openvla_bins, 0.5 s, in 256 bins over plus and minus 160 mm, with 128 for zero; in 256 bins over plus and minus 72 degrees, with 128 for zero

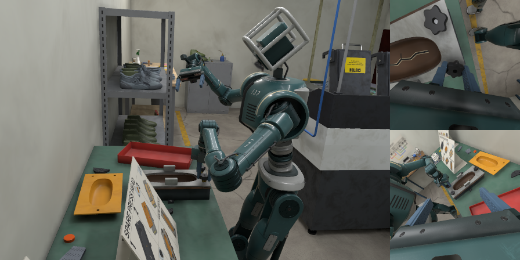R -29 -207 1592, -12 75 -65, -95 11 30, 110. L 38 189 1350, -6 95 31, 91 18 -38, 36. Base. Camera 697, 6 -95 -31

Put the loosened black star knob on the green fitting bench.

128 128 128 128 128 128 255 129 128 127 129 107 121 60 128 128 128
